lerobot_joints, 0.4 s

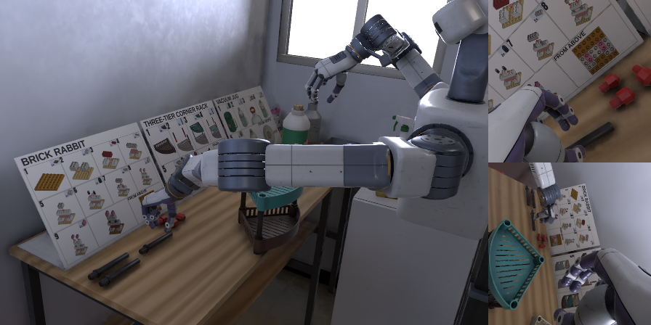R joints 123 47 -79 132 91 -84 38, 402 -111 412, 25 -24 -94, 71 70 1, 30, tips 15 24 124, 24 69 125, 7 69 125, -10 41 66, -21 39 60. L joints 89 35 -114 76 57 -42 63, 706 223 58, 3 4 -100, -100 1 -3, 28, tips 15 -25 124, 23 -68 125, 7 -68 125, -10 -40 66, -21 -39 59. Torso joints 731. Camera 32 1022 659, 44 -82 -36, -87 -49 6
{"right_j1.pos": 123.1, "right_j2.pos": 47.2, "right_j3.pos": -79.3, "right_j4.pos": 131.5, "right_j5.pos": 91.4, "right_j6.pos": -83.9, "right_j7.pos": 37.7, "right_grip.pos": 31, "right_thumb_x.pos": 15.3, "right_thumb_y.pos": 24.4, "right_thumb_z.pos": 124.1, "right_index_x.pos": 24.3, "right_index_y.pos": 69.5, "right_index_z.pos": 124.9, "right_middle_x.pos": 6.8, "right_middle_y.pos": 69.2, "right_middle_z.pos": 124.8, "right_ring_x.pos": -9.9, "right_ring_y.pos": 40.7, "right_ring_z.pos": 65.5, "right_little_x.pos": -21.4, "right_little_y.pos": 38.8, "right_little_z.pos": 59.8, "left_j1.pos": 88.7, "left_j2.pos": 34.8, "left_j3.pos": -114.2, "left_j4.pos": 75.7, "left_j5.pos": 56.6, "left_j6.pos": -41.8, "left_j7.pos": 62.7, "left_grip.pos": 29, "left_thumb_x.pos": 15.4, "left_thumb_y.pos": -25.4, "left_thumb_z.pos": 124.3, "left_index_x.pos": 23.3, "left_index_y.pos": -68.1, "left_index_z.pos": 124.9, "left_middle_x.pos": 6.6, "left_middle_y.pos": -67.7, "left_middle_z.pos": 125.0, "left_ring_x.pos": -9.9, "left_ring_y.pos": -40.0, "left_ring_z.pos": 65.9, "left_little_x.pos": -21.0, "left_little_y.pos": -39.2, "left_little_z.pos": 59.3, "t1.pos": 731.2}

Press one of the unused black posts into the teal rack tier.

{"right_j1.pos": 123.1, "right_j2.pos": 47.2, "right_j3.pos": -79.3, "right_j4.pos": 131.5, "right_j5.pos": 91.4, "right_j6.pos": -83.9, "right_j7.pos": 37.8, "right_grip.pos": 31, "right_thumb_x.pos": 15.3, "right_thumb_y.pos": 24.5, "right_thumb_z.pos": 124.1, "right_index_x.pos": 25.0, "right_index_y.pos": 69.3, "right_index_z.pos": 124.8, "right_middle_x.pos": 6.8, "right_middle_y.pos": 69.1, "right_middle_z.pos": 124.8, "right_ring_x.pos": -9.9, "right_ring_y.pos": 40.8, "right_ring_z.pos": 65.2, "right_little_x.pos": -21.4, "right_little_y.pos": 38.8, "right_little_z.pos": 59.7, "left_j1.pos": 87.8, "left_j2.pos": 34.7, "left_j3.pos": -114.1, "left_j4.pos": 75.4, "left_j5.pos": 55.2, "left_j6.pos": -41.1, "left_j7.pos": 63.8, "left_grip.pos": 29, "left_thumb_x.pos": 15.4, "left_thumb_y.pos": -25.5, "left_thumb_z.pos": 124.3, "left_index_x.pos": 23.2, "left_index_y.pos": -68.8, "left_index_z.pos": 124.9, "left_middle_x.pos": 6.3, "left_middle_y.pos": -67.4, "left_middle_z.pos": 125.0, "left_ring_x.pos": -9.9, "left_ring_y.pos": -39.9, "left_ring_z.pos": 65.9, "left_little_x.pos": -21.4, "left_little_y.pos": -39.2, "left_little_z.pos": 58.6, "t1.pos": 731.1}
